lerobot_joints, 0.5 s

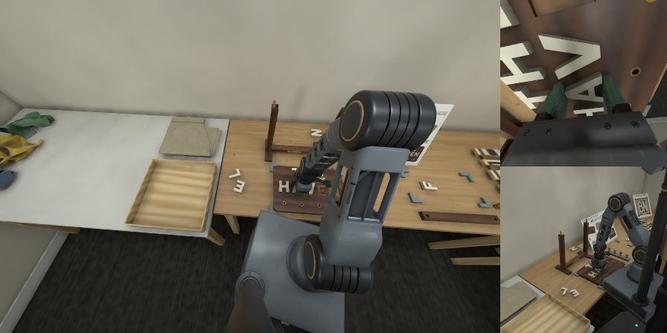R joints -11 33 136 0 12 88, 356 58 785, 0 0 -100, -98 -21 0, 58. Torso joints 486. Base. Head 17 60. Camera 4 185 1497, 48 14 -87, 28 -96 0
{"j1.pos": -11.0, "j2.pos": 32.5, "j3.pos": 135.8, "j4.pos": 0.5, "j5.pos": 11.7, "j6.pos": 88.4, "grip.pos": 62, "t1.pos": 486.5, "forward.pos": 0.0, "left.pos": 0.0, "turn_left.pos": 0.0, "pan.pos": 16.5, "tilt.pos": 60.0}

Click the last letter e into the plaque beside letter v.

{"j1.pos": -11.3, "j2.pos": 28.2, "j3.pos": 138.0, "j4.pos": 0.5, "j5.pos": 10.8, "j6.pos": 88.9, "grip.pos": 67, "t1.pos": 486.4, "forward.pos": -0.1, "left.pos": 0.0, "turn_left.pos": 0.0, "pan.pos": 16.5, "tilt.pos": 60.0}
